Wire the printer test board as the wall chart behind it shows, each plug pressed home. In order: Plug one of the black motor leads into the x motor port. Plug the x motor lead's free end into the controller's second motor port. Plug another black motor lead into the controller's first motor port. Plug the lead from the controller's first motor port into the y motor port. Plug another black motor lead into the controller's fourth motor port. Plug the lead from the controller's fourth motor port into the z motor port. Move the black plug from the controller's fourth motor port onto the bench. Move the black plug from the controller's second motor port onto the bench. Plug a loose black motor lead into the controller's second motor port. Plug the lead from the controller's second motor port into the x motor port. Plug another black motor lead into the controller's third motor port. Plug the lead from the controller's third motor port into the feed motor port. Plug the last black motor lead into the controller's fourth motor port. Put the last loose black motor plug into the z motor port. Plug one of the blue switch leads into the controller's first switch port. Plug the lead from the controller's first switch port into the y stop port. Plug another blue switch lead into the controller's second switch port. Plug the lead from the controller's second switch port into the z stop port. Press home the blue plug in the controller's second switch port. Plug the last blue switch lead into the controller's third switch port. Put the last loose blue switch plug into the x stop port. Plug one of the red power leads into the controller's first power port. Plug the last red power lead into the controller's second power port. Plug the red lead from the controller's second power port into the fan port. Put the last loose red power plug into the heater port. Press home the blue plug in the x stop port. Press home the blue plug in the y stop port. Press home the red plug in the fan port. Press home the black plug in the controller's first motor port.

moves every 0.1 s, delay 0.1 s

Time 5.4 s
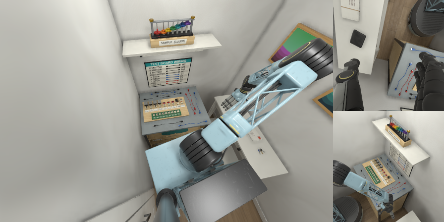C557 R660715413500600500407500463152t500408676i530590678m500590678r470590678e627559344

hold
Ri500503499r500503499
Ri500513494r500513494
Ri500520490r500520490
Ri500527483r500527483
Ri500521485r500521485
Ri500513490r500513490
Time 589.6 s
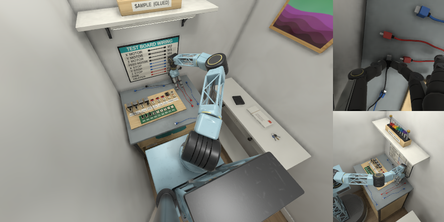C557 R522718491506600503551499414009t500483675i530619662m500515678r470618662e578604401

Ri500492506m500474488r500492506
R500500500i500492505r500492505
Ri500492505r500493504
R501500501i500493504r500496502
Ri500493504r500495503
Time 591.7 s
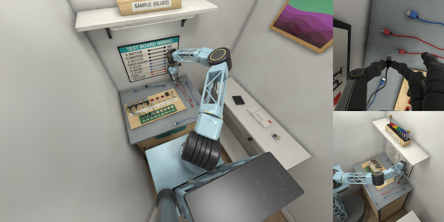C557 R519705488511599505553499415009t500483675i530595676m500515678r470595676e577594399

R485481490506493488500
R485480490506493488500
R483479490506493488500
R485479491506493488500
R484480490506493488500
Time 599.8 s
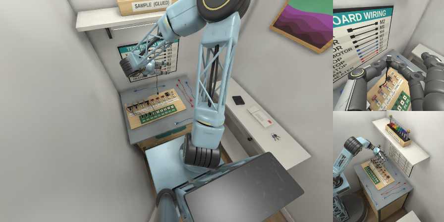C557 R484626433545549574588491453009t500483675i530595676m500515678r470595676e540520355

R508496460497509501500e497490484
R509497460497511501500
R509497460497513502500
R509497460497513502500
R508497459496513502500e497493488
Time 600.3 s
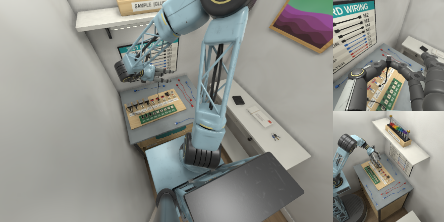C557 R489624412555553565580491440009t500483675i530595676m500515678r470595676e538514345

R508498459496513502500
R506499460497513502500
R503500460497513502500
R499501458497513502500e495498495
R497503458496513503500
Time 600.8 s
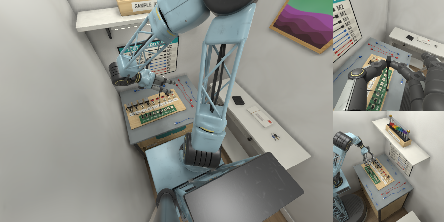C557 R493623389565559548564491423009t500483675i530595676m500515678r470595676e535510337

R498505458496513503500
R500508460497513504500
R505512464497512504500e498499499
R509517470497511504500
R510525477496510505500
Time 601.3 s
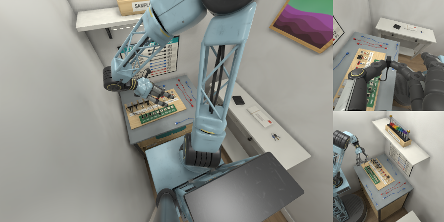C557 R493627370570564532548491413009t500483675i530595676m500515678r470595676e534509335

R511533484496508505500
R518533496497505505500
R527529507497503505500e517504508
R533524511497502506500
R535521513498501506500
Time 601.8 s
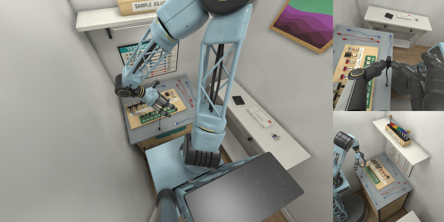C557 R502642364568571521539490408009t500483675i530595676m500515678r470595676e537511340

R536518514498500506500e527496489
R536516514498499506500
R537516515498499506500
R536517515498500506500e525499492
R534521514498500506500
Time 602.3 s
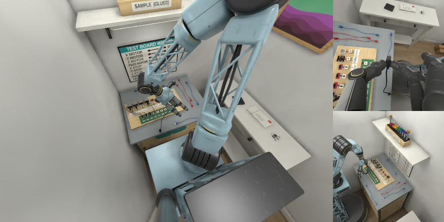C557 R520652371560578517539490408009t500483675i530595676m500515678r470595676e549509336

R534524513498500507500
R532524512498499507500
R530524512498499507500e530509505
R530526511497500507500
R530528511498500507500
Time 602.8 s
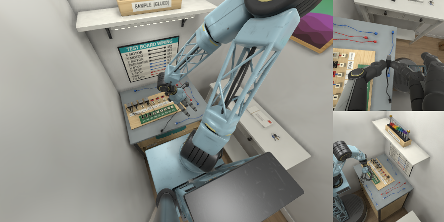C557 R537664378551585514540491409009t500483675i530595676m500515678r470595676e564512337

R529529510498500507500
R526529510498500507500
R525531511498500507500e535521514
R524533511498500507500
R523533510498500507500
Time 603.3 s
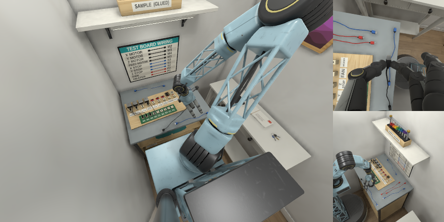C557 R551680383540591509541491409008t500483675i530595676m500514678r470595676e580521343

R523533509498499507500
R521534508498499506500e535528512
R518536506498500506500
R516538506498500507500
R514538505498500507500
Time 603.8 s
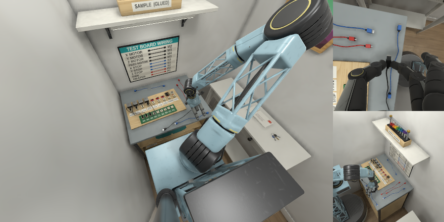C557 R562698388528596504542492410008t500483675i530595676m500514678r470595676e598536351

R511535504498500507500e529533510
R507531502498500506500
R503523501
R500515500500500502500
R499507500
